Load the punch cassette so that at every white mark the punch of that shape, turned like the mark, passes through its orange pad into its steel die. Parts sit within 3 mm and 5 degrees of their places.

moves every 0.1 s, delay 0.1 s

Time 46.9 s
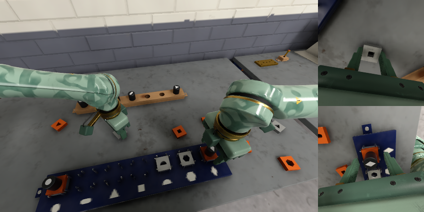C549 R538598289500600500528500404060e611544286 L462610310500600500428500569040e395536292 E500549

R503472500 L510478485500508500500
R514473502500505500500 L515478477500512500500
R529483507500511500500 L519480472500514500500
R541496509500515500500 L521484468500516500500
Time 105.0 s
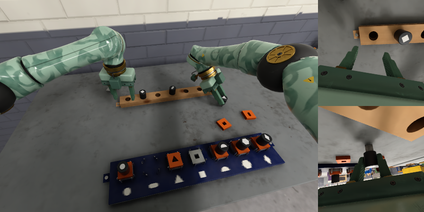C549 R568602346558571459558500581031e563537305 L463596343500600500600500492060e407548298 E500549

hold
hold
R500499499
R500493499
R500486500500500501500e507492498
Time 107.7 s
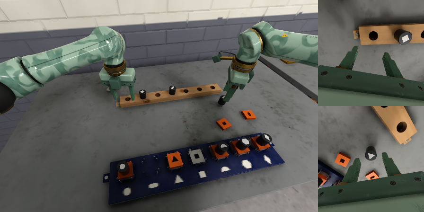C549 R568595346500600500532500595052e610532287 L463596343500600500600500492060e407548298 E500549

R498506500
R498512500
R499517500
R500516500
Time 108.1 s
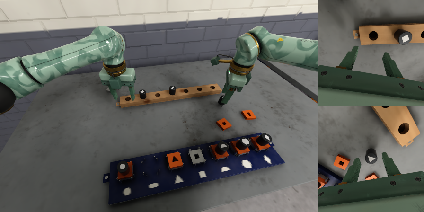C549 R567598346500600500532500595052e610533287 L463596343500600500600500492060e407548298 E500549

R500512499
R500506499
hold
hold
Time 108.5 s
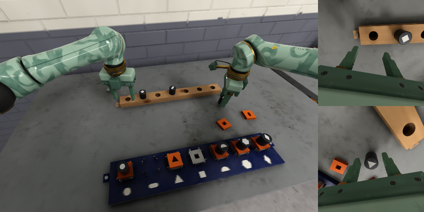C549 R567603346500600500532500595052e610536288 L463596343500600500600500492060e407548298 E500549

R500500499500500500467
hold
hold
hold
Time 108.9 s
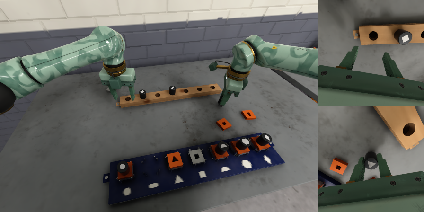C549 R567603346500600500532500595029e610536288 L463596343500600500600500492060e407548298 E500549

R500498500 L500499500
R500491500 L498497502
R499482499 L495495505500501500500
R496473494500499500500 L491496510500502500500
R490468489500498500500 L488498513
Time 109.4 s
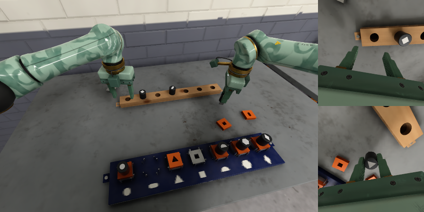C549 R567597346500600500531500595029e610533287 L461595345500600499600500491060e407547299 E500549

R480471478500495500500 L487500516501502500500
R470478467500492500500 L486501516501502500500
R465483461500490500500 L486502516500503500500
R464487459499490501500 L486503517
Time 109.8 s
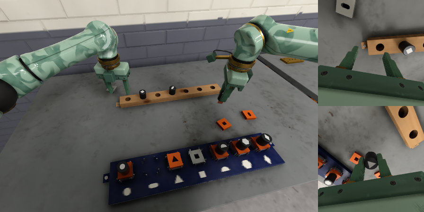C549 R555587333501600501521499598029e611528285 L455595352500600499599500488060e408548299 E500549

R463491459499490501500 L486504517501502500500
R463493459499490500500 L486504517501502500500
R463494459500490500500 L487505516501502500500
R462496458500490501500 L487506516501503500500
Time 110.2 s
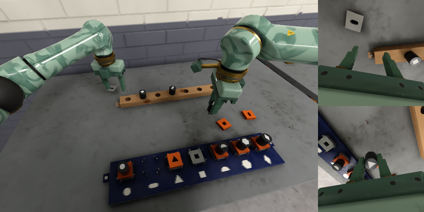C549 R542584318501600500508500600029e609526287 L450597359500600499599500485060e410549299 E500549

R462499458499490501500 L487506516
R463500459499490500500 L486506516501502500500
R463502459500490500500 L487507516501502500500
R463504460500490501500 L487507516501502500500
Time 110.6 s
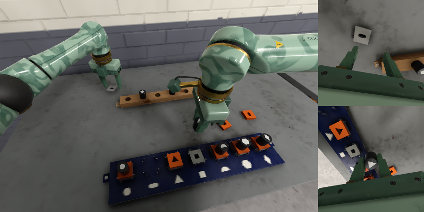C549 R526584300501600500493500600029e601525293 L444600366500600499598499481060e414551301 E500549

R466507463499491501500 L489508514501502501500
R471510468499492501500 L490508512501502501500
R479512476500494501500 L493507508
R486513484500496501500 L496506505
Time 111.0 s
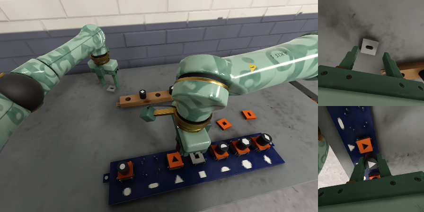C549 R513589285500600500480500598029e584528301 L440604372500600499598500478060e420551302 E500549

R493508492
L500501501
hold
hold
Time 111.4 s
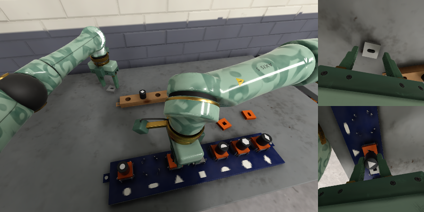C549 R511591283500600500478500598029e581530302 L439605373500600500598500479060e421551303 E500549

R500500499 L500501499500501500500
R500501498 L500504499
R500505498 L501505499
R500509499 L501506499
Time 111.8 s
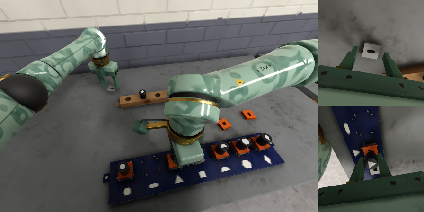C549 R511592283500600500478500598029e581531302 L439607373500600500597500478060e422552303 E500549

R500512499 L500506499
R500511499 L500505499
R500509499 L500504500
R500506500 L500503500
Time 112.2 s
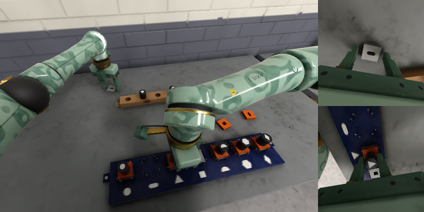C549 R511597283500600500478500598029e581533302 L439609372500600500597500478060e422553302 E500549

R500503500
L500500499
hold
hold
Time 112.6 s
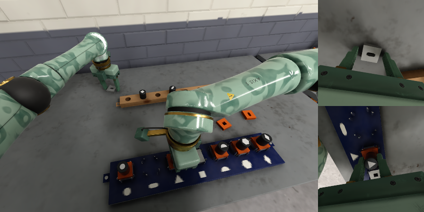C549 R511598283500600500478500598029e581534303 L439610372500600500597500478060e422553302 E500549

R500500499500500500531 L500499500500500500469
hold
hold
hold
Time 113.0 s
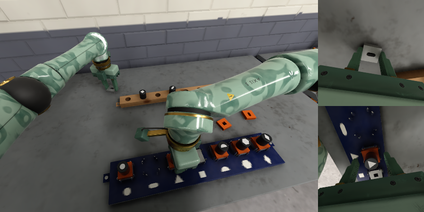C549 R511599283500600500478500598060e581534303 L439610373500600500597500478040e422553303 E500549

R500498500 L500498499
R500494500 L500492498
R500489499 L502484496
R500481499 L508478487500499500500
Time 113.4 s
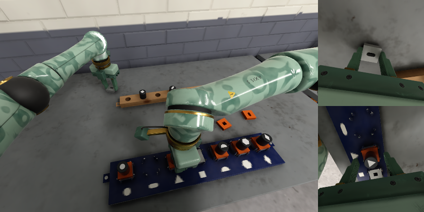C549 R511596283500600500478500598060e581533302 L440607372500600500597500478040e421553302 E500549

R502476501 L513477476500497500500
R511478506500498500500 L518479466500496499500e469495490
R520483513500497499500e525492491 L522481459499495499500
R526490517500497499500e530495488 L525483456498494500500
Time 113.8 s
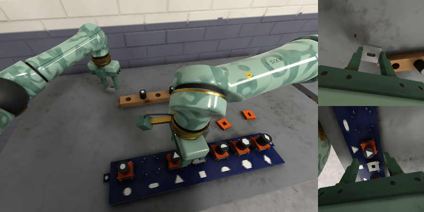C549 R515587286500600500476500597060e587528300 L447598359500600502599500483040e408551298 E500549

R529496520500497500500 L526487454498494500500
R529500520500497500500 L526488454498494500500
R529502520500496499500 L526490453498494500500
R529503520500496499500 L526491453499494500500
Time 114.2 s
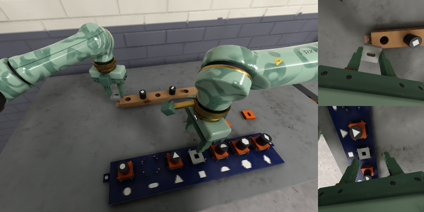C549 R526587294499600500472500596060e598527295 L457594343500600501600501491040e403548296 E500549

R528505520500496499500 L526493454499494500500
R528506520501497499500 L526494453499494500500
R528507520501497500500 L527495453498494499500
R528509519500497500500 L527497453499494499500
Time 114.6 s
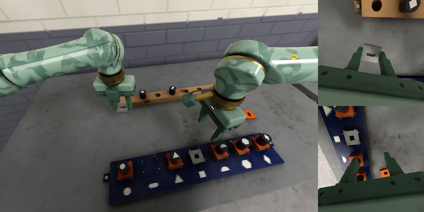C549 R538589303500600500467500594060e608527288 L468591323500600501600500500040e401543296 E500549

R528510519500497499500 L526498454499494500500
R527510519501496499500 L526499454499494500500
R527511518501496500500 L526501454499494500500
R527513518500497500500 L527504453499494500500
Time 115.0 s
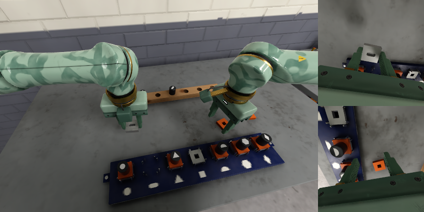C549 R550594311500600500461500592060e615529282 L479591304500600501600500509040e406539298 E500549

R525515517500497499500 L526506455499494500500
R522517516 L524509458499494500500
R519516513500498500500 L520511464499495500500e529505509
R512514509 L514513475
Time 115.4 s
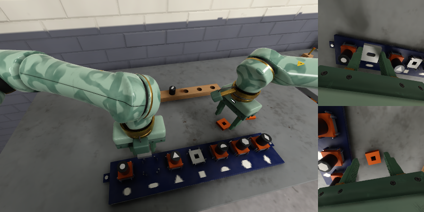C549 R560601319500600500458500591060e619532278 L489594286500600501598500518040e418536303 E500549

R507512505 L508514485500498499500
R502507502501499499500 L504509492500499499500
hold
hold
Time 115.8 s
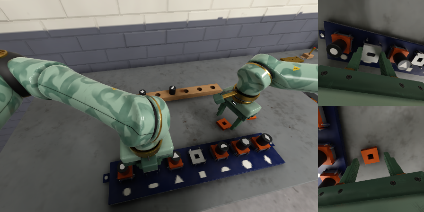C549 R563605321500600500456500590060e620534277 L492599280500600500598500520040e425540304 E500549

L500499500
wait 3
R500498500
hold
hold
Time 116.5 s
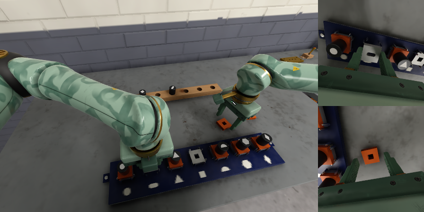C549 R563604321500600500456500590060e620534277 L492599280500600500598500520040e425540304 E500549

hold
R500504499 L500501500
R500508498 L500504500
R501509498 L500509499
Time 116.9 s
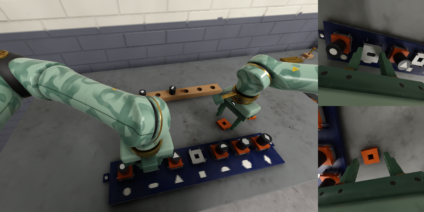C549 R563606321500600500456500590060e620535278 L493599280500600500598500520040e425540304 E500549

R501509499 L500514499
R500508500 L500514499
R499506500 L500511500
L500505500
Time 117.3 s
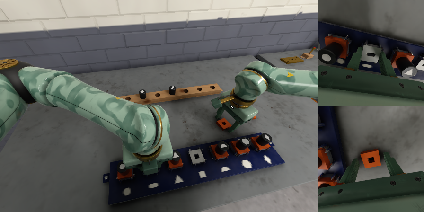C549 R563610321500600500456500590060e620537278 L493605280500600500598500520040e425545304 E500549

hold
hold
R500499499500500500469 L500500499500500500512
hold
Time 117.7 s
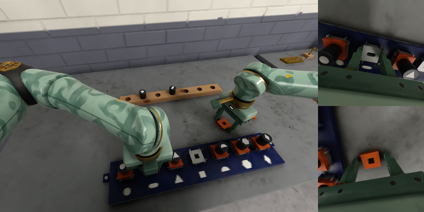C549 R563610320500600500456500590046e620537278 L493606280500600500598500520052e425546304 E500549

hold
R500500500
R500496500 L500495500
R500489499 L500487500
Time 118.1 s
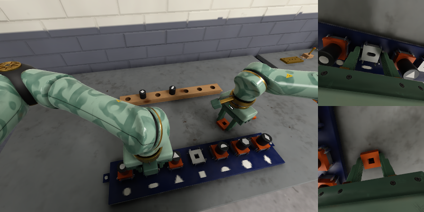C549 R563610320500600500456500590039e620537278 L493606280500600500598500520052e425546304 E500549

R497480497500501500500 L499476500
R493472493500502500500 L497466501
R487467487500503500500 L487463507
R480466480500504500500 L472466517
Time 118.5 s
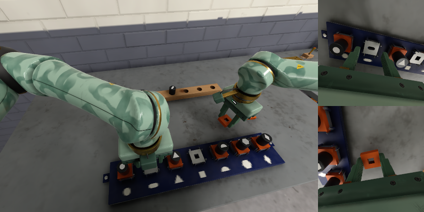C549 R561600319500600500458500591039e620533277 L492594281500600500598499520052e424537304 E500549

R473469474500505500500 L460475525e451489483
R469475470499506500500 L455485529e448501479
R467482468499507500500 L453494531
R466489467500507501500 L452502531
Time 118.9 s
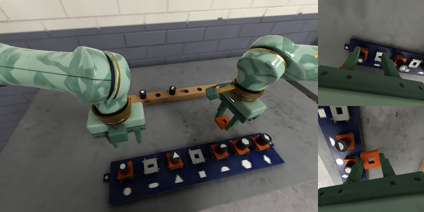C549 R549589307500600500466500594039e618528279 L475585292501600500598499520052e405532298 E500549

R466496466500507501500 L452508531
R466504466499507501500 L453514530
R468513469499506501500 L457520528
R474521475500505501500 L463526524
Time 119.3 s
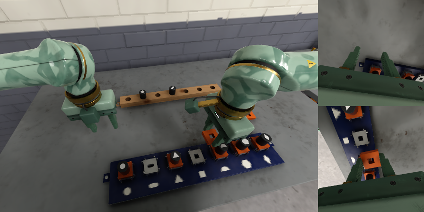C549 R535588293500600500476500597039e610528287 L455589305501600500598499520052e387538286 E500549

R483524483500504501500 L473527517
R491523490 L484525510
R496515496 L493517505
R499506498 L498508501
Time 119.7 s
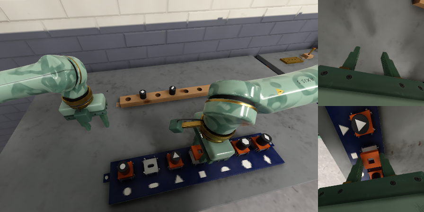C549 R529598287500600500480500598039e602534293 L445600311500600499598500520052e381546279 E500549

R500501499
L500500499
hold
hold
R500502500
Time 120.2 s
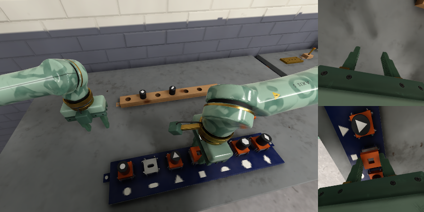C549 R529599287500600500480500598039e601535294 L445601311500600500598500520052e381547279 E500549

R501505500
R501509500
R500512500
R500508500
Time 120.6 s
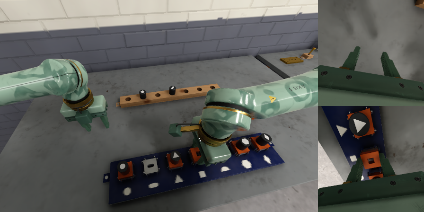C549 R529602287500600500480500598039e601537294 L445601311500600500598500520052e381547279 E500549

hold
R500500500500500500500
hold
R500500500500500500521
hold
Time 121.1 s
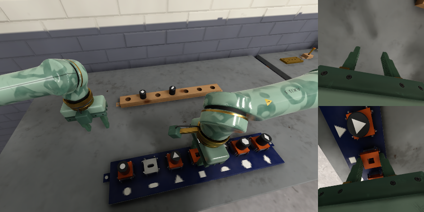C549 R529603287500600500480500598039e601538294 L445601311500600500598500520052e381547279 E500549

hold
hold
R500498499 L500499500
R500492499 L503495503
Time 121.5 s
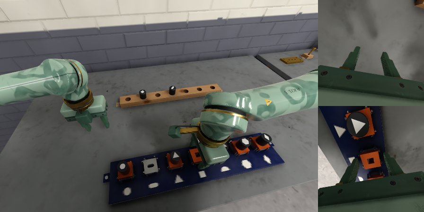C549 R529603287500600500480500598060e601538294 L445601311500600500598500520052e381547279 E500549

R501484500 L507491507
R507475504 L512490513
R514470509 L515490518
R525472517500501500500 L518490521
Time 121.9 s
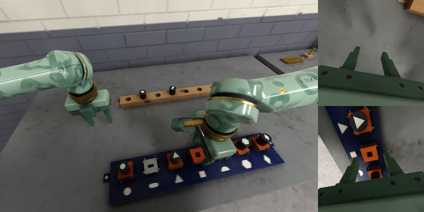C549 R531595288500600500480500598060e603534293 L449598315500600500598500520052e384546282 E500549

R535477524500502499500 L519491522
R541483528500503499500 L520493523
R543489529 L520493523
R543494530500502499500 L520494523
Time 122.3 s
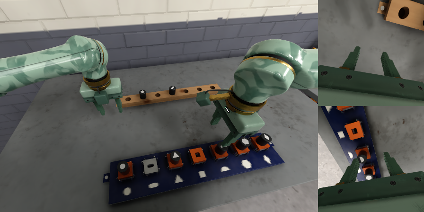C549 R548586300499600500483500599060e618527279 L458594327500600499598501520052e395543292 E500549

R544499530500503499500 L520495523
R544503531500503499500 L520495524
R544506530500502499500 L520495524
R544509530500502499500 L520496523
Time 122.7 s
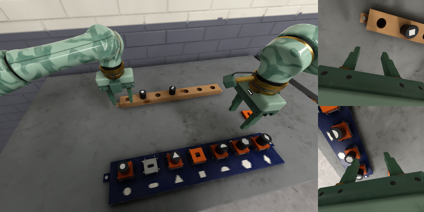C549 R566586314499600499487500599060e625529269 L466592337500600499598501520052e406542298 E500549

R543512530500502499500 L520497523
R541518529500502499500 L520499524
R539522528501502499500 L520500524
R535526524501502499500 L518501521
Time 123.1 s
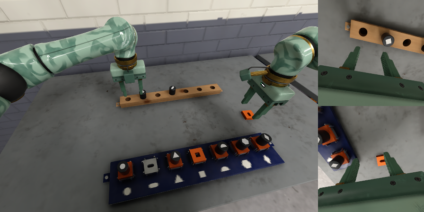C549 R582592325499600499489501599060e627531267 L474592346500600499598501520052e416542302 E500549

R528528518501502499500 L516502518
R517526512 L512504514
R508521506 L507505509
R503512502 L503504504
